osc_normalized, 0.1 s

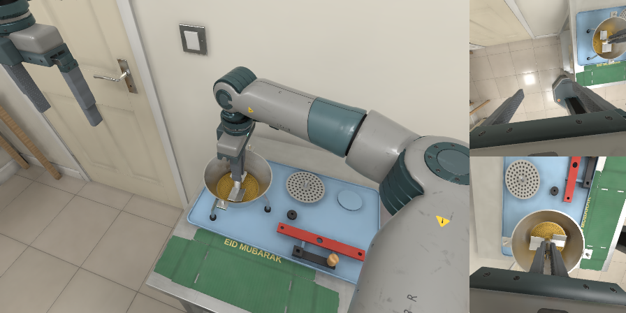R 617 -29 138, 1 0 -100, -100 2 -1, 13. L 495 297 354, 0 0 -100, 0 -100 0, 128. Base. Camera 223 -172 666, 63 24 -74, 34 -94 -2

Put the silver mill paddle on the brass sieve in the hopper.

[0.002, 0.000, -0.015, 0.000, 0.000, 0.000, 1.00, 0.000, 0.000, 0.000, 0.000, 0.000, 0.000, -1.00, 0.000, 0.000, 0.000]
